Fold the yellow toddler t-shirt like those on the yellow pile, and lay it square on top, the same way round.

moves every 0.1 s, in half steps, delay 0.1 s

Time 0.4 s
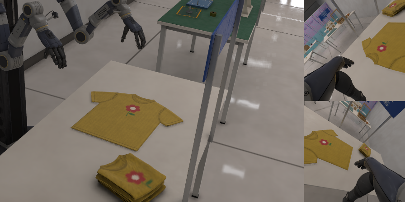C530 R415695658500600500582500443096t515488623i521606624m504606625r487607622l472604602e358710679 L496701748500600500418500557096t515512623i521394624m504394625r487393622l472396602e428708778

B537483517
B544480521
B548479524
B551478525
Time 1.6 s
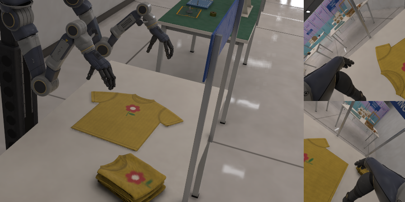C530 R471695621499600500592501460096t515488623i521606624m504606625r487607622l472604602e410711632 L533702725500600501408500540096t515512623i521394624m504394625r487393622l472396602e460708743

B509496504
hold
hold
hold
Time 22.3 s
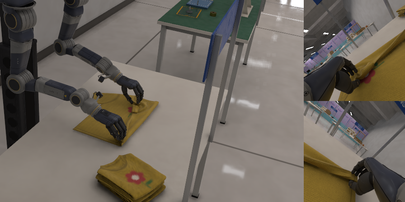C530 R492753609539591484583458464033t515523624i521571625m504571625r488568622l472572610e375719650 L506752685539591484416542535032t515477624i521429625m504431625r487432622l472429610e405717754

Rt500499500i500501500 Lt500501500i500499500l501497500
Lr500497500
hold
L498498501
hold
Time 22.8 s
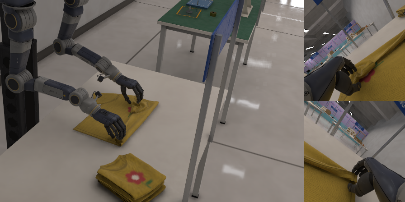C530 R491753610539591484584458464034t515522624i521572625m504571626r487572622l472574610e375719650 L505752686539591484416542535035t515478624i521428625m504428625r487428622l472426609e404717755

hold
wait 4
R497496499503500510500t500498500i500501500m500502500r500502500l500502500 L506496495504500509500t500502500i500498500m500498500r500498500l500498500
R497494499507500519500t500490500i500510500m500510500r500510500l500510500 L515494490509500518500t500510500i500490500m500490500r500489500l500491500
R499492498509500524500t500487500i500513500m500513500r500513500l501510500 L516494488509500522500t500512500i500488500m500487500r500487500l500489500
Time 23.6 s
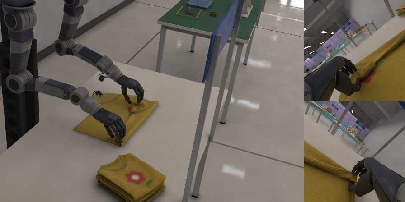C530 R490752609532594487586465463039t515520624i521574625m504574626r487574622l472577610e377719649 L506751685533594487414535536040t515480624i521426625m504426625r487426622l472424610e409718753

R500494500509500524500 L512496488509500524500m500490500
R498494501509500524500i500505500l500505499 L509494491509500524500l500495499
R497496499509500524500 L505496493509500524500t500502500
R499498498509500522500 L503500496509500522500l500498500
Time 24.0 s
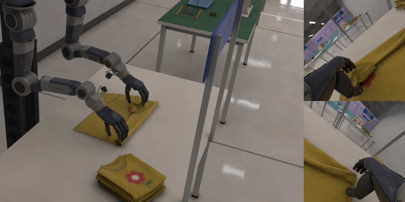C530 R490752609514599494591485461060t515509624i521584625m504584626r487585622l473586609e385719644 L508751682515599494409516538059t515490624i521416625m504416625r487415622l472414609e419719747

R500500500507500519500l500501500 L501502497507500519500
R501498502506500517500 L501504497506500517500
R501498502507500519500 L501508497507500519500
R500500500509500518500 L501506497509500518500
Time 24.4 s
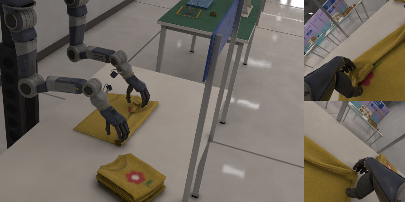C530 R490752610500600500592500461060t515509624i521584625m504584626r487585622l472587609e393718640 L508752682500600500408500539060t515491624i521416625m504416625r487415622l472413609e427719743

R500500500508500516500 L499504498508500516500
R496500502503500512500 L491502500503500512500
R489500505501500506500 L483500502501500506500
R481502507502500504500 L472498507502500504500
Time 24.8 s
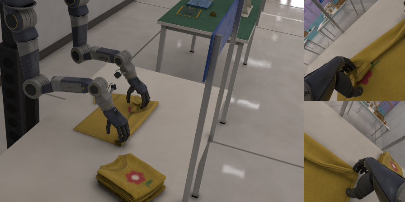C530 R489752610491599504592510461060t515509624i521584625m504584626r487585622l473587609e396717638 L506753682491600504408490538060t515491624i521416625m504416625r487415622l472413609e430719741

R478502509502500504500 L463500511502500504500
R476502509502500504500 L459500511503500505500
R476500509502498504500 L459500511
R476502509502500504500 L462500509501500502500
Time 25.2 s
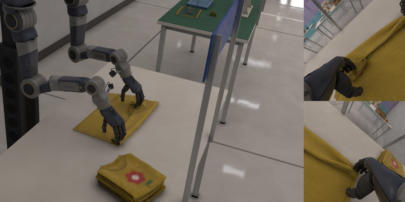C530 R484753612488599505591513462060t515509624i521584625m504584626r487585622l473587609e393718640 L498753684488599505408487538060t515491624i521416625m504416625r487415622l472413609e425719743

R479500508 L465500510
R487500506 L478500506
hold
hold
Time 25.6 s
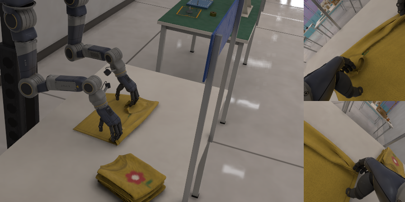C530 R481753613487599506591514461060t515509624i521584625m504584626r487585622l473587609e391718641 L493753685488599506408487538060t515491624i521416625m504416625r487415622l472413609e422720745

hold
R498498501 L498498501
hold
L496498502
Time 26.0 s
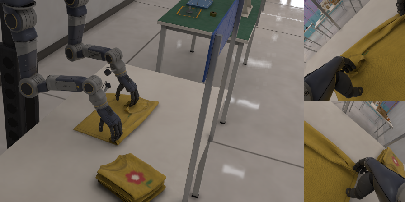C530 R481753613487599506591514461060t515509624i521584625m504584626r487585622l473587609e391718641 L493753685488599506409486538060t515491624i521416625m504416625r487415622l472413609e422720745

R506500504 L490500507
R513502505 L484500512
R515502504 L482500513
R514500502 L480500514
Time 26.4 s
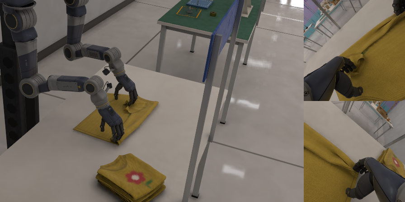C530 R483754614487599506591514461060t515509624i521584625m504584626r487585622l473587609e393718640 L491753687488599506409486538060t515491624i521416625m504416625r487415622l472413609e419719747

R513498500 L480498514
R515500499 L480498514
R515500499 L482500513
R516498497 L479500512
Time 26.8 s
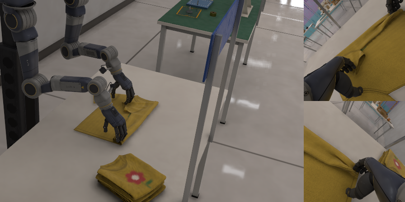C530 R487754613487599506591514461060t515509624i521584625m504584626r487585622l473587609e396717639 L487754690488599506409486538060t515491624i521416625m504416625r487415622l472413609e414719750

R516500497 L479498512
R515500495 L479500512
R514498493 L479500512
R514498493 L481500511
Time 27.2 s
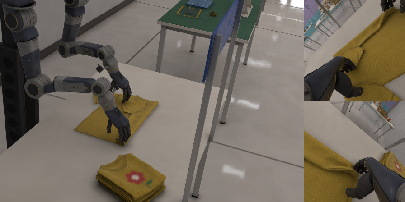C530 R491754612487599506591514461060t515509624i521584625m504584626r487585622l473587609e400716637 L483754693488599506409486538060t515491624i521416625m504416625r487415622l472413609e410718753

R509498496 L487498506
L495498503
hold
hold
R498492501 L493484503499500498500t500491500i500509500m500508500r500508500l500508500
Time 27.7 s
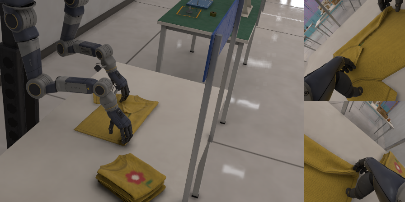C530 R492754611487599506591514461060t515509624i521584625m504584626r487585622l473587609e401716637 L481753694488599506409486538060t515491624i521416625m504416625r487415622l472413609e408718753

R498486501 L486468507498500496500t500488500i500512500m500512500r500512500l500511500
R498480501 L474466510497500495500t500488500i500512500m500512500r500512500l500510500
R497476504 L465472515497500493500t500498500i500502500m500501500r500506500l500505500
R497474504 L456480519498500492500t501486497i499507499m500503499r500505500l500506500
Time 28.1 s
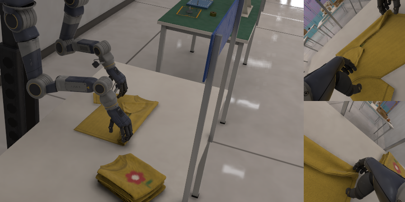C530 R492751611487599506591514461060t515509624i521584625m504584626r487585622l473587609e402716636 L477748695491600504408490538037t515479625i521428625m504427625r487427622l472424610e403716757

R498476505 L449486522498500492500t500497500i500503500m500503500r500503500l500503500
R497478508 L443490525496500491500t500497500r500502500l500502500
R494480512 L441494526496500491500t500498500i500502500m500501500
R494482512 L447498523497500495500t501483496i500509498m500504499
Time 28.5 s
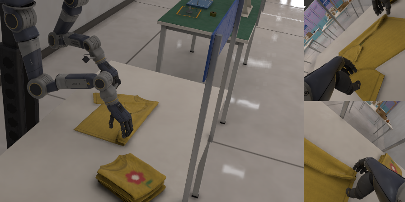C530 R492746613487599506591514461060t515509624i521584625m504584626r487585622l473587609e402715636 L466745701498600501408497538029t515475624i521431625m504430625r487430622l472428610e389708768

R495488509 L458498518498502496500t500501500i500499500m500501500
R498494505 L476498509i500497501
hold
hold
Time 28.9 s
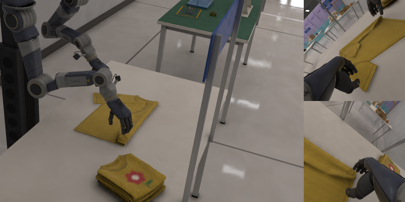C530 R491744614487599506591514461060t515509624i521584625m504584626r487585622l473587609e402715636 L459744704500600500408500539026t515473624i521431625m504431625r487430622l472428610e384703773

hold
hold
hold
L498502501
R496500500 L498502501
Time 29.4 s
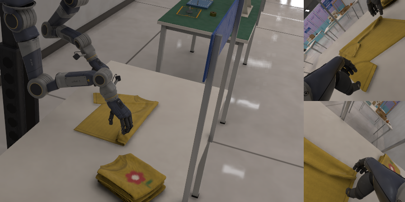C530 R491744614487599506591514461060t515509624i521584625m504584626r487585622l473587609e402715636 L459744704500600500408500539029t515475624i521431626m504431625r487430622l472428610e384703773

hold
R498498501
hold
hold
R503506492
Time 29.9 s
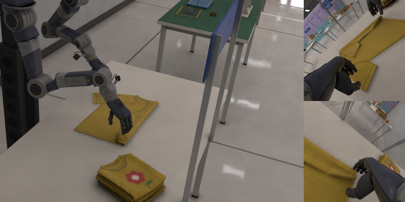C530 R491744614487599506591514461060t515509624i521584625m504584626r487585622l473587609e402715637 L459745704500600500408500539029t515475624i521431626m504431625r487430622l472428610e384703773

R506512484
R504516485
R497520490
R491524495
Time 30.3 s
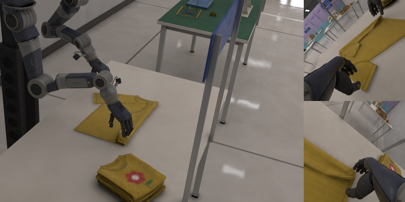C530 R492747611487599506591514461060t515509624i521584625m504584626r487585622l473587609e402715636 L459745704500600500408500539029t515475624i521431626m504431625r487430622l472428610e384703773

R487524500
R480516505
R475508508
R471502509
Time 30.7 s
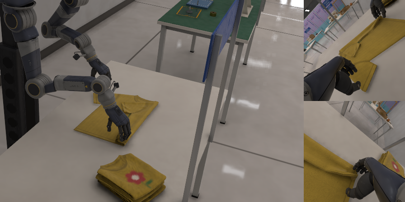C530 R489751612487599506591514461060t515509624i521584625m504584626r487585622l473587609e398717638 L459745704500600500408500539029t515475624i521431626m504431625r487430622l472428610e384703773

R468500513
R468502513
R469502510
R469504510
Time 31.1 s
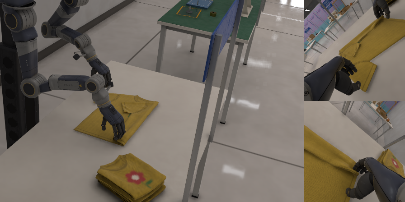C530 R482752614487599506591514461060t515509624i521584625m504584626r487585622l473587609e392718641 L459745704500600500408500539029t515475624i521431626m504431625r487430622l472428610e384703773

R470504512
R470504512
R468502513
R467500514
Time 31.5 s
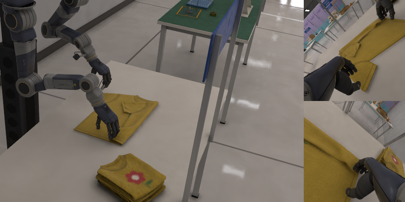C530 R476753617487599506591514461060t515509624i521584625m504584626r487585622l473587609e386719644 L459745704500600500408500539029t515475624i521431626m504431625r487430622l472428610e384703773

R465496515
R464490513
R464482513
R463468516
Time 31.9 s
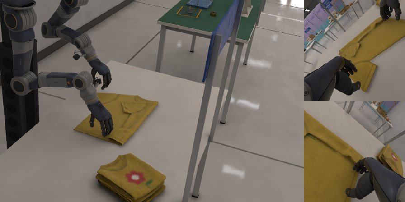C530 R468751620487599506591514461060t515509624i521584625m504584626r487585622l473587609e379720648 L459745704500600500408500539029t515475624i521431626m504431625r487430622l472428610e384703773

R466460516
R479474512
hold
R500498500 L498500501
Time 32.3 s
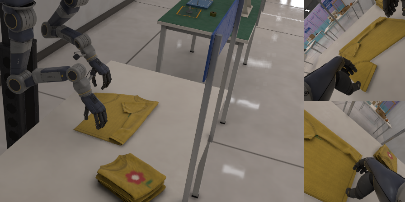C530 R463745623487599505591514461060t515509624i521584625m504584626r487585622l473587609e376719649 L459745704500600500408500539029t515475624i521431626m504431625r487430622l472428610e384703773

hold
R496500502t500505500i500496500m500496500r500496500l500495500 L498500501t500497500i500505499m500503500r500504500l500504500
R487504504498500496500t500512500i500488500m500488500r500488500l500487500 L496504502t500496499i500504499m500501500l500505500
R478508509497500495500t500512500i500488500m500488500r500488500 L494508505t501484496i500510498m500504499
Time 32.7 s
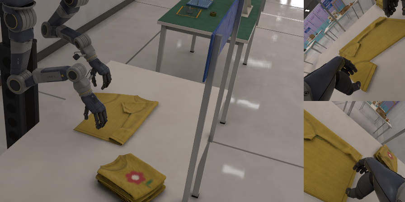C530 R463745623487599505591514461056t515511624i521582625m504583626r487583622l473584609e375719650 L459745704500600500408500539026t515474624i521433625m504432625r487432622l472429610e384703773

R467512514497500493500t500511500i500488500m500487500r500488500l500488500 L491512509t500499500i500501500m501500500
R459514515497500488500t500510500i500490500m500494500r500494500l500495500 L491516509t501489497i500505498m500503499
R457516516497500488500t500508500i500495500m500494500r500494500l500495500 L488518508t499506502i500497501m500501501
R457514516496500491500t500503500i500496500m500496500r500495500l500496500 L488516508t500497500i500502500m500501500
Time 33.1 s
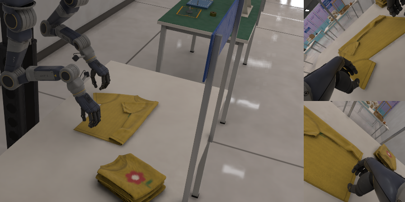C530 R455748626494600503592507461028t515525625i521567625m504569626r487570622l472571609e361716657 L458748705500600500408500539013t516465622i521438624m504434624r487434622l472432610e382701775

R464512513496500491500i500499500m500499500l500497500e445476538 L492514506t501490497i500506499m500503499
R473510509497500493500t500506498i500495499m500497499 L495510504t500504502i500498501m500500501
R485506505t500502500i500499500m500499500 L497506504t499507502m500500501
R495502503t500505499i500498499m500497499 Lt499511503
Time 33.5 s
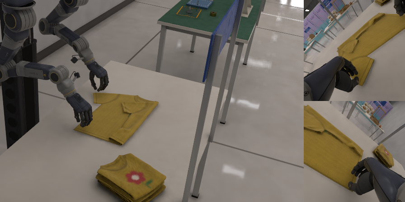C530 R449751628500600500592500461020t515529624i521564625m504565625r487565622l472568609e352712663 L456751707500600500408500539011t516463623i521439625m504436625r487434622l472432610e380699776

Rt500508498i500496499m500497499
Rt500499500i500501500m500501500
Ri500502501m500501501
Rm500502501
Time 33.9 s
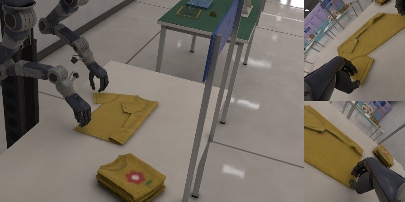C530 R449751628500600500592500461015t515533623i521562624m504564625r487565622l472568609e352712663 L456751707500600500408500539021t515471624i521435626m504435625r487434622l472432610e380699776

R500500500t500497501
L500498500
hold
R500500500
L500500500
hold
R500502500 L500504500
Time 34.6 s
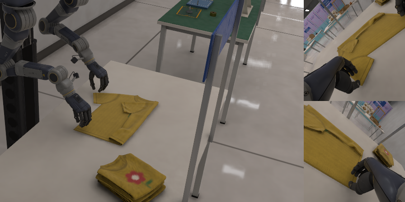C530 R449751628500600500592500461021t515529624i521565625m504565626r487565622l472568609e353712663 L456751707500600500408500539021t515471624i521435626m504435625r487434622l472432610e380699776

R500510500 L500510500
R498516501 L500516500
R496520502 L503522501
R498520501 L503522501
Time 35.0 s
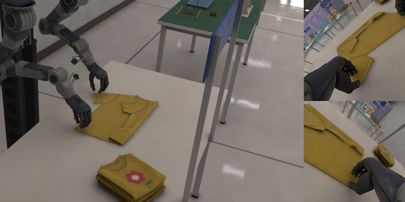C530 R449754628500600500592500461021t515529624i521565625m504565626r487565622l472568609e352712664 L457754707500600500408500539021t515471624i521435626m504435625r487434622l472432610e380700775

R499518498 L500518500
R499514498 L500512500
hold
Li500499500m500499500
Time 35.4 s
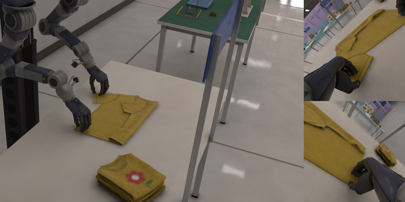C530 R449757628500600500592500461020t515529624i521564625m504564625r487565622l472568609e352712664 L457757707500600500408500539020t515471624i521436625m504436625r487434622l472432610e380700775

Ri500501500
hold
Rt500501500i501500500r500494500l500494500 L500504500t500499500i501500500r500507500l500506500
R502504499t500507499i500497500m500499500 L502504499t500493499i500503500m500501500
R504504498t501512497i500494499m500497499 L504504498t501488497i500505499m500502500
R504504498t501514496i499493498m500496499l500498500 L504504498t501486496i499506498m500503499
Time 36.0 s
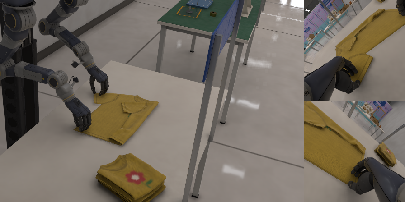C530 R449757628500600500592500461016t515532624i521563625m504563625r487560622l472563609e352712663 L458757706500600500408500539016t515468624i521438625m504437625r487440622l472438610e381700775

R502504499t501511496i499494498m500497499r500498500l500498500 L504504498t501489496i500506498m500503499r500501500l501502500
R500502500t500506498m500498500 Lt501494498r500501500
Rm500499500l500498500 Li500502500
Lt500499500m500501500r500501500
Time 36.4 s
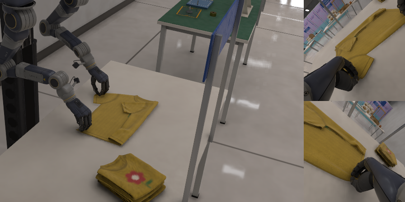C530 R450757628500600500592500461001t516542621i520558624m504559624r487558622l472560609e353712663 L458757706500600500408500539000t516456620i521444623m504440623r487442622l473440610e381701774

Rt500503499i500497500m500499500r500499500 Li500501500r500501500l500501500
R500502500l500499500 Lt500498500i500502500r500502500
R502502499t500504499i500496499m500499500 L500502500m500501501l500502500
R502502499m500498500r500499500l501498500 L502500499i500502500
R502502499r500499500 Lt500497499i500502499m500502500r500501500
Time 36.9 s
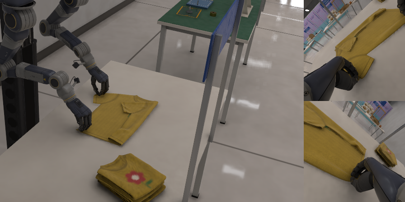C530 R450757628500600500592500461000t516542621i520557624m504558624r487557622l472558609e353713663 L458757706500600500408500539000t516456621i521445624m504442624r487444622l473442610e382701774

R502502499i500496499 L502502499i500503499r500502500l500502500
R502502499t501505499r500499500
Lt500497499m500501500
Ri500496499m500499500r500499500
Rt501506498i500495499r500499500l500499500
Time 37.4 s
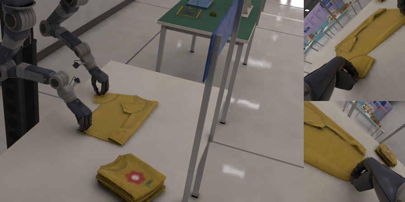C530 R450757627500600500592500461000t516542622i521556625m504557624r487555622l473556609e353713663 L459757706500600500408500539000t516455621i521445623m504444623r487446622l473444610e382701774

Rm500498500
Rr500499500
Rt501507498r500499500l500499500 Lt500496499
R500500500t501512495i500492497m500497499l500499500 L502492499t501492497i499505499m500502500
R500494500t501513495r500499500 L504478498t501491497
R504488498i500491497m500497499l500499500 L506464495i499507498r500501500l500501500
R505482497t501513495i499491497r500499500 L510452493t501492497m500502500r500502500l500502500
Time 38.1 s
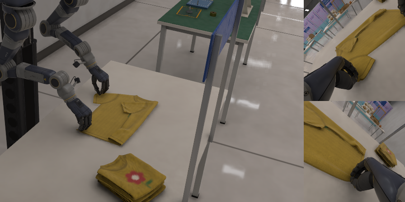C530 R450756627500600500592500461000t516543622i521556625m504556624r487554622l473555609e354713662 L459754706500600501408500539000t516453620i520445624m504445624r487446622l473444610e383702774

R505480497m500497499l500499500 L518446491i500508497m500503499
R507480497501500502500t501513495r500499500l500499500 L525446488502500504500t500507504i501500501m500500502r500503500l500504500
R511480495503500505500i499490497m500496499 L533448486503500505500t500505504i501502501m500502502r500505500l500506500
R515482495503500505500r500499500l500499500 L541454485503500505500i500503501m500503501r500501500l500501499
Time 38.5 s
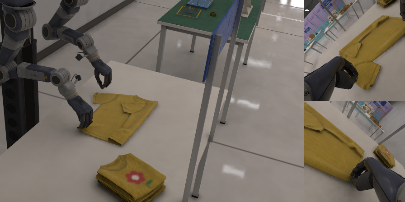C530 R452752626499600500592501461000t515543622i521557625m504555624r487553622l473554609e358715660 L464742703499600501408498539000t515455622i521445625m504446625r487448622l472447610e390709768

R515486495502500504500t502514494 L541462485t500500501i500505500
R511490495502500504500i500489496r500499500l500499500 L535472485502500504500t501493498i499504499m500502499
R505492496m501496498r500499500 L522484491t502485494i499508496m500504498
L508492498t502479491i499511495m500506497
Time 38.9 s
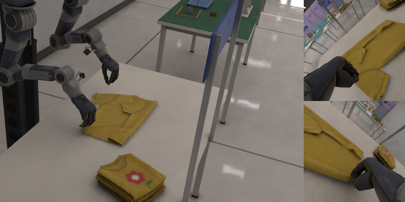C530 R455749625496600502592505461000t515543622i521556625m504555624r487552622l472553609e362717658 L472735700495600502408495539000t515457624i521447626m504449625r487449622l472447609e401715759

hold
L498498501
R498500501
hold
